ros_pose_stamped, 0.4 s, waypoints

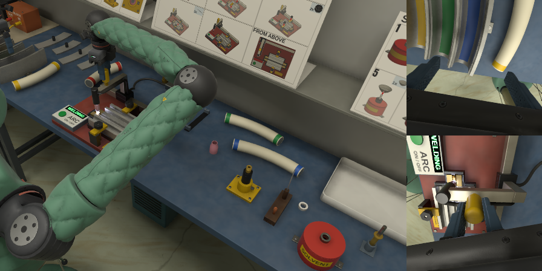R 622 139 203, 0 0 -100, 95 31 0, 28. L 507 652 167, 0 0 -100, 0 -100 0, 110. Camera -112 -808 992, 62 40 -68, 60 -79 8
right_pose: {position: {x: 0.6223, y: 0.1389, z: 0.2033}, orientation: {x: -0.587, y: -0.809, z: 0.000, w: 0.000}}
right_gripper: {position: 0.0276}
left_pose: {position: {x: 0.5070, y: 0.6516, z: 0.1666}, orientation: {x: 1.000, y: 0.000, z: -0.001, w: 0.001}}
left_gripper: {position: 0.1100}

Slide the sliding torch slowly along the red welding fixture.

right_pose: {position: {x: 0.6233, y: 0.1361, z: 0.2027}, orientation: {x: -0.588, y: -0.809, z: 0.002, w: -0.001}}
right_gripper: {position: 0.0216}
left_pose: {position: {x: 0.5070, y: 0.6516, z: 0.1666}, orientation: {x: 1.000, y: 0.000, z: -0.001, w: 0.000}}
